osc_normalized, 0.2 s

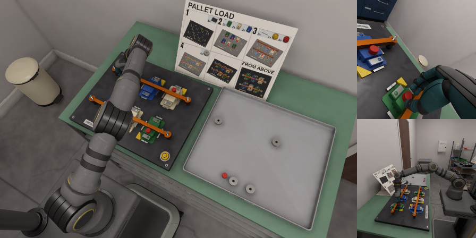R 556 192 86, 0 0 -100, -17 99 0, 18, tips 12 24 105, 20 56 105, 5 54 105. Base. Camera 162 -325 869, 36 26 -90, 47 -88 -7

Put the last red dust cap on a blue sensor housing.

[-0.092, -0.275, 0.037, 0.006, -0.002, -0.173, 0.44, 0.000, 0.000, 0.000, 0.000, 0.000, 0.000, 0.000, 0.007, 0.000, 0.000, 0.000, 0.000]
